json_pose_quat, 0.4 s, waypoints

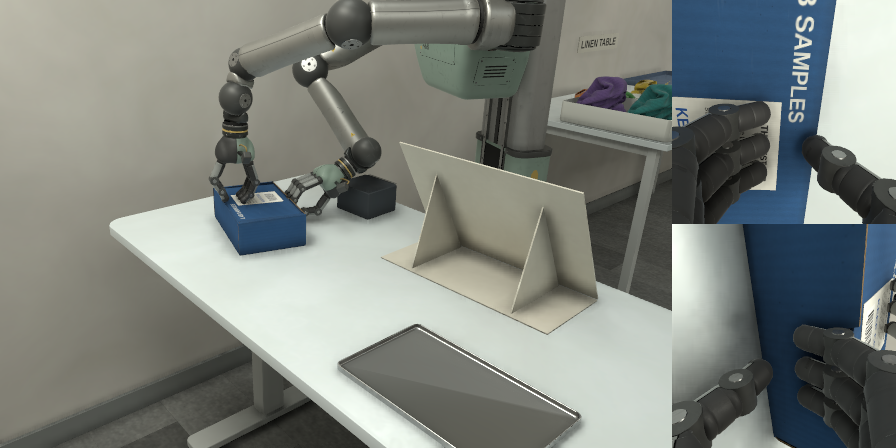R 486 -22 792, 83 8 -55, 54 5 84, 14, tips 0 -17 145, 23 15 147, 0 15 147, -23 16 146. L 645 3 848, 6 1 -100, 99 8 6, 21, tips 0 21 145, 23 -18 146, 0 -17 146, -23 -18 146. Base. Camera 837 1413 1361, -28 -88 -38, -95 30 2
{"right": {"position": [0.486, -0.022, 0.792], "rotation": [0.320, 0.593, 0.649, 0.353], "gripper": 0.014, "thumb": [0.000, -0.017, 0.145], "index": [0.023, 0.015, 0.147], "middle": [0.000, 0.015, 0.147], "ring": [-0.023, 0.016, 0.146]}, "left": {"position": [0.645, 0.003, 0.848], "rotation": [0.021, 0.678, 0.735, 0.024], "gripper": 0.021, "thumb": [0.000, 0.021, 0.145], "index": [0.023, -0.018, 0.146], "middle": [0.000, -0.017, 0.146], "ring": [-0.023, -0.018, 0.146]}, "base": [0.000, 0.000, 0.000]}

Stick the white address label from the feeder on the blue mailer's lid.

{"right": {"thumb": [0.000, -0.016, 0.145], "ring": [-0.023, 0.016, 0.147]}, "left": {"position": [0.618, 0.001, 0.844], "gripper": 0.024, "thumb": [0.000, 0.022, 0.145], "index": [0.023, -0.020, 0.147], "middle": [0.000, -0.021, 0.147], "ring": [-0.023, -0.021, 0.148]}}
